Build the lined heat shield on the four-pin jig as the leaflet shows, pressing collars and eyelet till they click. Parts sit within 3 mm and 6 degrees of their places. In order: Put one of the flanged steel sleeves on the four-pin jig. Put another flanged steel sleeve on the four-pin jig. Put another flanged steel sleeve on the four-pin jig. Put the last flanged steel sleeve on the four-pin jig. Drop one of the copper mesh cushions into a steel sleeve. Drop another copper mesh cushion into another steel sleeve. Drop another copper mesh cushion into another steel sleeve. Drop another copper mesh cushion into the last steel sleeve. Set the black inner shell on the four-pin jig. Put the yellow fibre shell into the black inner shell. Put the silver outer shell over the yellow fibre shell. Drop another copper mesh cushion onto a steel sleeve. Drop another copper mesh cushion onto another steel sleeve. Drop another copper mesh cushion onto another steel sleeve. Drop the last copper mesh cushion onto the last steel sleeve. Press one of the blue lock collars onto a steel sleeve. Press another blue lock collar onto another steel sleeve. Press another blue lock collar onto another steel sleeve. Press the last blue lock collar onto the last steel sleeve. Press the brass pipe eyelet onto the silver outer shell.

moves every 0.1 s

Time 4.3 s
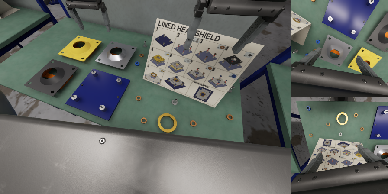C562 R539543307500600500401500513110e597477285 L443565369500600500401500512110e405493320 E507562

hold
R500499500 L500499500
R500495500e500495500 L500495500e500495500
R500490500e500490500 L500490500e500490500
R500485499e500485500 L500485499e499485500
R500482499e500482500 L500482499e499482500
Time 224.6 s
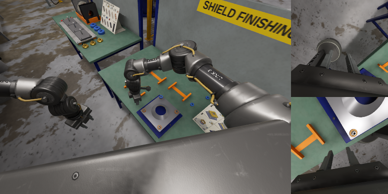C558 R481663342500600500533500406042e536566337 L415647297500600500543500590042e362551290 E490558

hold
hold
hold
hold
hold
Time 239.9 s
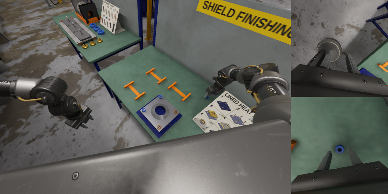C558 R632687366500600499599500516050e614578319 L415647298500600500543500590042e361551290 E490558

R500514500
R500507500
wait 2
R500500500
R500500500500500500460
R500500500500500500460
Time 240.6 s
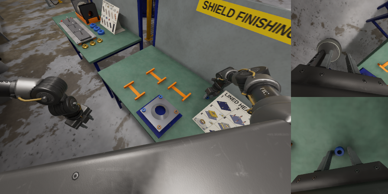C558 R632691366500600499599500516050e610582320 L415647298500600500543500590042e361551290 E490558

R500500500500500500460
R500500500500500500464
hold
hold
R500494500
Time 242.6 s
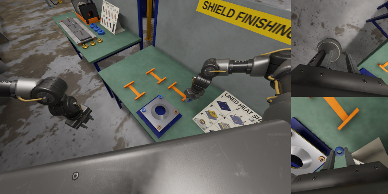C558 R574662342500600500599500516029e621560319 L415647298500600500543500590042e361551290 E490558

R455495465e479504516
R456494466e476503518
R462495470e475504517
R472496478e479504513
R483498486e485502509
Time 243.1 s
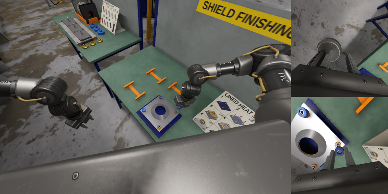C558 R555660327500600500599500516029e610563327 L415647298500600500543500590042e361551290 E490558

R492499493
hold
hold
hold
hold
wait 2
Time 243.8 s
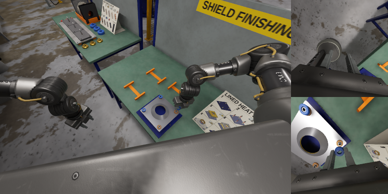C558 R554660326500600499599500516029e608562328 L415647298500600500543500590042e361551290 E490558

R501509501
R501518501
R501524501
R501525501
R500521501
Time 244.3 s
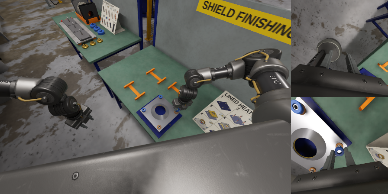C558 R554668327500600499599500516029e607568328 L415647298500600500543500590042e361551290 E490558

R500515500
R500511500
R500510500
R500509500
R500508500
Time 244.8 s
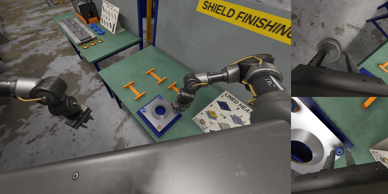C558 R554674327500600499599500516029e606572327 L415647298500600500543500590042e361551291 E490558

hold
hold
R500501500
R500496500
R500495500
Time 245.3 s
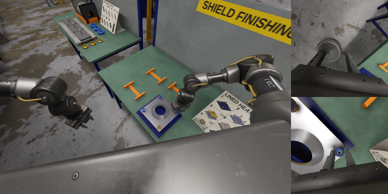C558 R554675327500600500599500516029e606573327 L415647298500600500543500590042e361551290 E490558

R500494500
hold
hold
hold
hold
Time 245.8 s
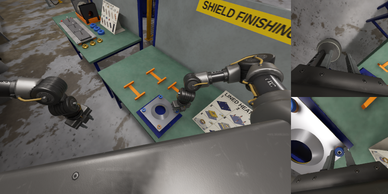C558 R554674327500600499599500516029e606572327 L415647298500600500543500590042e361551290 E490558

R500502500
R500504500
R500503500
R500501500500500500514
R500500499500500500513
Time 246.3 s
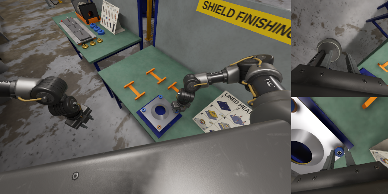C558 R554675327500600499599500516029e606573327 L415647298500600500543500590042e361551290 E490558

hold
hold
R500498500
R500489500
R502477501500500500508
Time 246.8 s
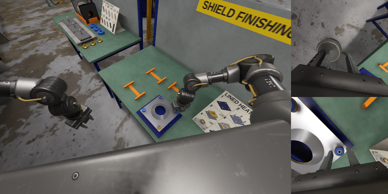C558 R554673327500600499599500516042e606572327 L415647298500600500543500590042e361551290 E490558

R508465506501502500500e513473500
R518459511501506500500e519468495
R529462519501509500500e527468488
R538469524501512500500
R542473527501513500500
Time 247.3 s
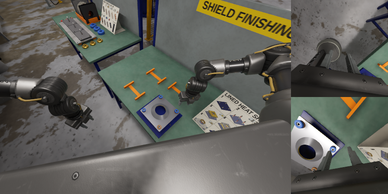C558 R563657333500600501600500507050e618558322 L415647298500600500543500590042e361551290 E490558

R542475527502513500500
R543475527502513500500
R543475527502513499500
R545477526502514499500
R548481524502515499500
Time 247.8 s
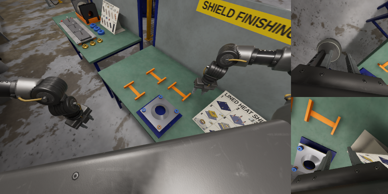C558 R585644346501600504599500483050e631550311 L415647298500600500543500590042e361551290 E490558

R551484522502516499500
R552487520502517499500e514492483
R553492515502518499500e514494484
R554497511503519499500e512497482
R555504503503518498500
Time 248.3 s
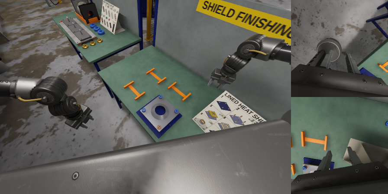C558 R614638356504600507588500452050e638547301 L415647298500600500543500590042e361551290 E490558

R554511496502518498500
R551517488501517498500
R549522483502517497500
R547524479502516497500
R547525478501516498500
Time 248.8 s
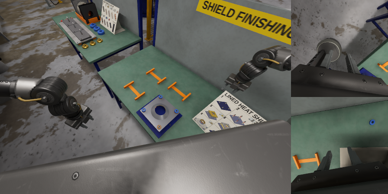C558 R638645351509599508571499429050e644551291 L415647298500600500543500590042e361551290 E490558

R546525477501516498500
R546525478502516498500
R546525478502516497500
R547525478501517498500
R546525478501517498500
